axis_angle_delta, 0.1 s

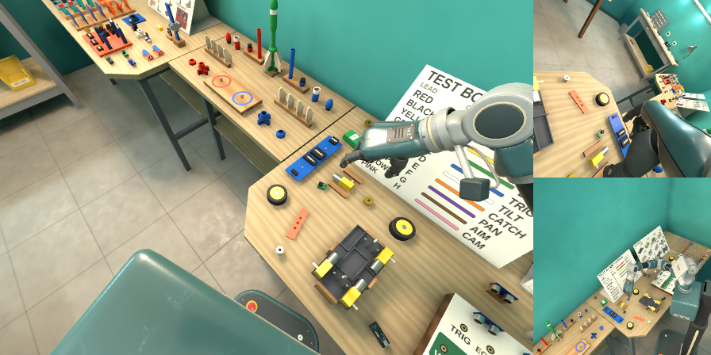R 453 -24 946, 17 3 -98, -22 98 0, 53, tips 15 0 124, 15 94 125, 6 43 74, -10 40 66, -21 39 59. Base. Head 28 58. Camera 114 30 1353, 46 25 -85, 48 -88 0

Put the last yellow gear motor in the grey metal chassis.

position: 4.8 1.8 -3.6; rotation: -0.02 0.33 -0.95 15.3; gripper: 5.4; thumb: 0.0 0.0 0.0; index: 0.0 0.0 0.0; middle: 0.0 0.0 0.0; ring: 0.0 0.0 0.0; little: 0.0 0.0 0.0
base: 0.0 0.0 0.0
